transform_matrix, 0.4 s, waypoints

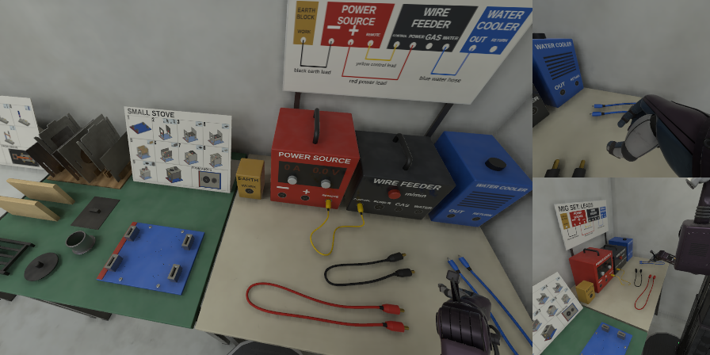R 334 -432 111, 63 -5 -78, -8 -100 0, 15, tips 13 20 104, 12 59 105, 6 36 62, -8 34 55, -18 33 50. Base. Head 7 48. Camera 127 6 701, 66 8 -75, 12 -99 0
matrix: 0.772 -0.083 0.630 0.334 -0.067 -0.997 -0.049 -0.432 0.632 -0.004 -0.775 0.111; gripper: 0.015; thumb: 0.013 0.020 0.104; index: 0.012 0.059 0.105; middle: 0.006 0.036 0.062; ring: -0.008 0.034 0.055; little: -0.018 0.033 0.050
base: 0.000 0.000 0.000
head: 0.118 0.844

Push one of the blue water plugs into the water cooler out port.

matrix: 0.774 -0.086 0.628 0.310 -0.068 -0.996 -0.053 -0.458 0.630 -0.002 -0.777 0.111; index: 0.013 0.059 0.105
